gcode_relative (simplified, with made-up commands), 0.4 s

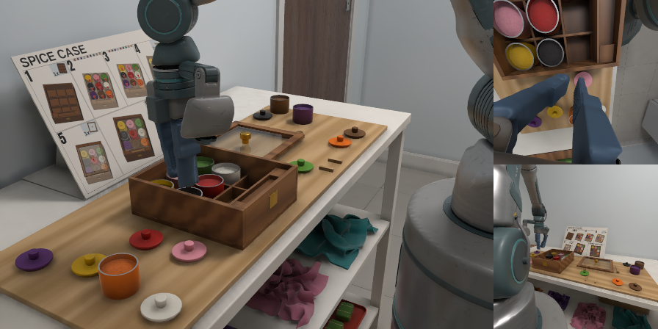R 396 349 926, -7 0 -100, -98 17 7, 13. Base. Camera -175 806 1270, 63 -66 -41, -72 -69 0

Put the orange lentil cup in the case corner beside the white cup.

G91 G1 X-29.5 Y90.7 Z0.3 A0.1 B-0.1 C-10.7 S13.0
